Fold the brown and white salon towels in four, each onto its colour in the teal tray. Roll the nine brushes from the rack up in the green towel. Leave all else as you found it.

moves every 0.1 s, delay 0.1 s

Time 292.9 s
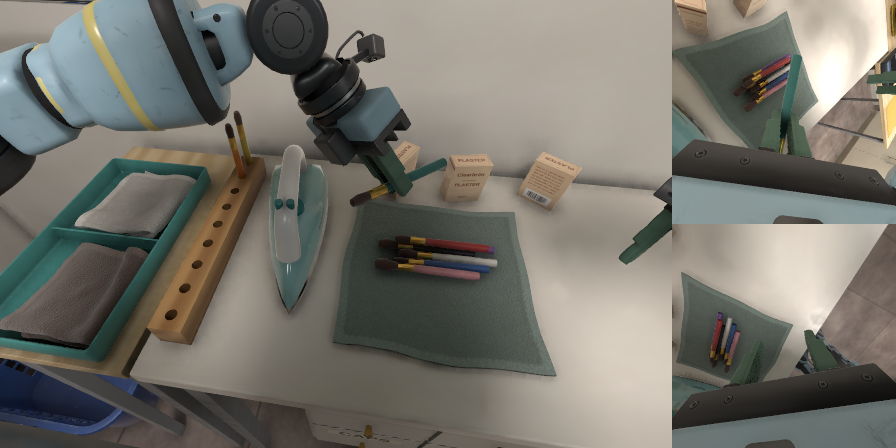C549 R582574294500600500548500413056e636530240 L522573328557581489549455425011e417542311 E509549

L515513499511515503500e520503504
L516513500511515502500e520502503
L516516499510516502500
L516513500511516502500
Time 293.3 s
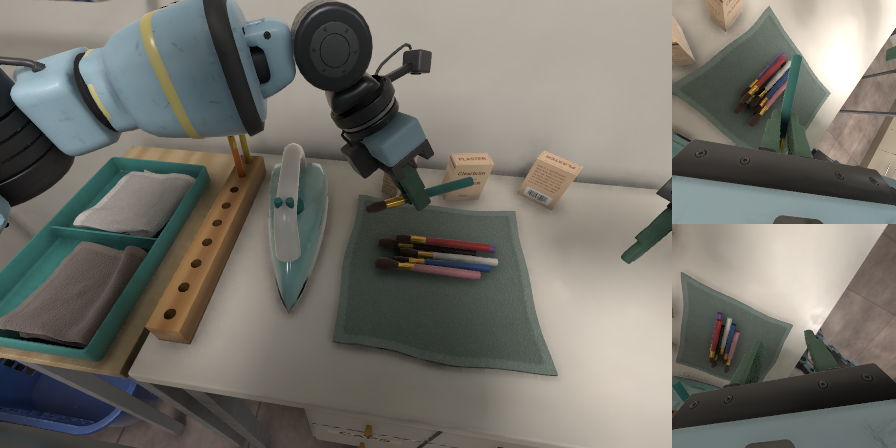C549 R582573294500600500548500412056e636530240 L529579328552585490531470410011e426543312 E509549

L514516499510514502500
L509509500507508501500
hold
hold
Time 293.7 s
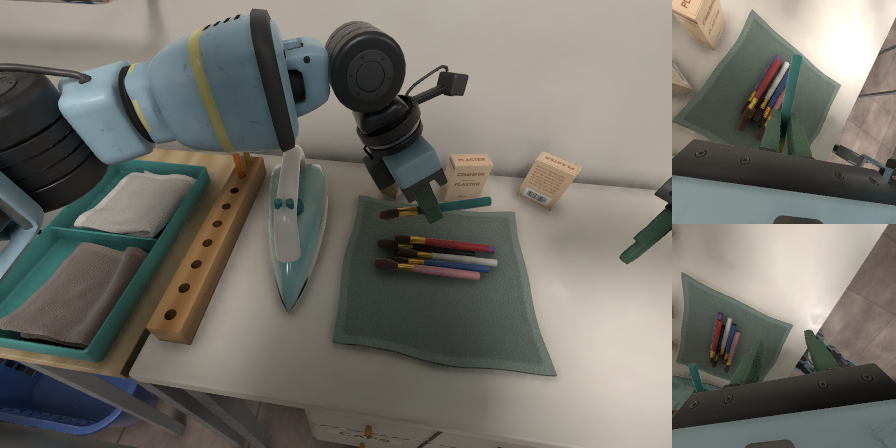C549 R582574294500600500548500413056e636530240 L534584328549587492516482403011e433544313 E509549

hold
L507509502502505500500
L514518503505509500500
L515522503506511501500
